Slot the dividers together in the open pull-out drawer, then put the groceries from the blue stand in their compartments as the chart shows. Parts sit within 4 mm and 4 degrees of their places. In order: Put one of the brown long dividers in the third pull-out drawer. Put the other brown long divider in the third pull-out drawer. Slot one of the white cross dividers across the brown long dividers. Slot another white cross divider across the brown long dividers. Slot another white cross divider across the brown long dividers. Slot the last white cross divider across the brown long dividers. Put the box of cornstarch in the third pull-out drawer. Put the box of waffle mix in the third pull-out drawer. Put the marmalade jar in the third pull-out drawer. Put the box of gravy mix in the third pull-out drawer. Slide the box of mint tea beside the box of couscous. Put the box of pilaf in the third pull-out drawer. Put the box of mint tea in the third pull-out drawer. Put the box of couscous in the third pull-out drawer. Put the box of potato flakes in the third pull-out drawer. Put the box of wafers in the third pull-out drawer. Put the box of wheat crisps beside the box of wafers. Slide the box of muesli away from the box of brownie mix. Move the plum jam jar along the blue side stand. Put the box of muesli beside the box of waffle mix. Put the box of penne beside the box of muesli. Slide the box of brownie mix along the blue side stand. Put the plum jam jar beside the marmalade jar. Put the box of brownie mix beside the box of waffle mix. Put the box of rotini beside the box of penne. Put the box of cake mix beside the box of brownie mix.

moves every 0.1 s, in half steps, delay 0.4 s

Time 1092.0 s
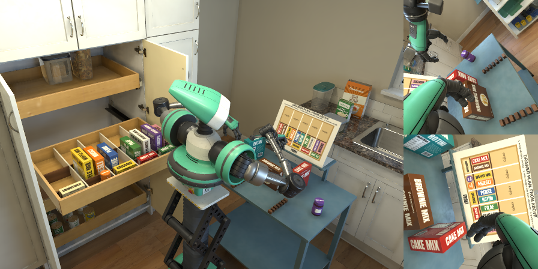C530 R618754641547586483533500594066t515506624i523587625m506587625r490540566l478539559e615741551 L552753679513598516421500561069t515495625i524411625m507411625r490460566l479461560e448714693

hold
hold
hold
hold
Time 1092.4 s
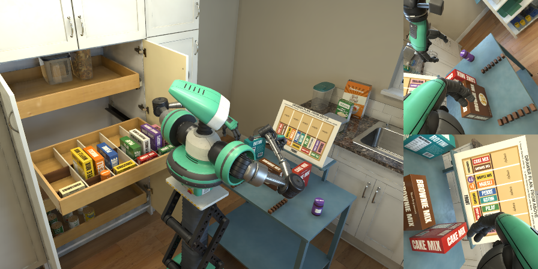C530 R620755641547587483533500594066t515506624i523587625m506587625r490540566l478539559e613741551 L553754678512598516421500561069t515495625i524411625m507411625r490460566l479461560e445714693

R504502500
hold
hold
R498514520500508500500
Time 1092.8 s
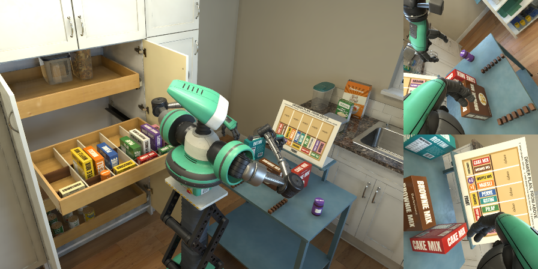C530 R618755641547587483533500594066t515506624i523587625m506587625r490540566l478539559e612741551 L551753678513598516421500561069t515495625i524411625m507411625r490460566l479461560e445714693

R499532540500516500500
R501550563500524500500
R502560573500530500500
R501564579500532500500
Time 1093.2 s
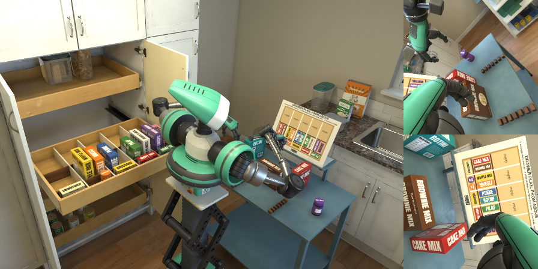C530 R619755641547587483534500594066t515506624i523587625m506587625r490540566l478539559e613741551 L552754678513598516421500561069t515495625i524411625m507411625r490460566l479461560e445714693

R501564581500532500500
R501564581502532500500
R499566578502530500500
R500568570502528498500
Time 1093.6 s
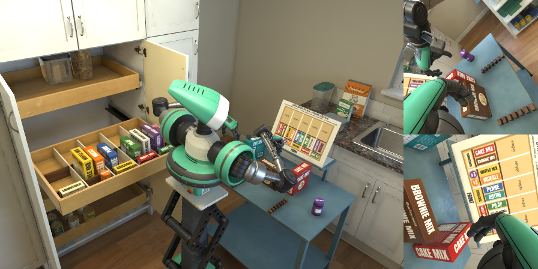C530 R619766654543587474550501587066t515506624i523587625m506587625r490540566l478539559e608744564 L552754678513598517421500561069t515495625i524411625m507411625r490460566l479461560e445714693

R501568561500524498500
R501560540502516498500
R502548520e479494522
R502528504e500496504
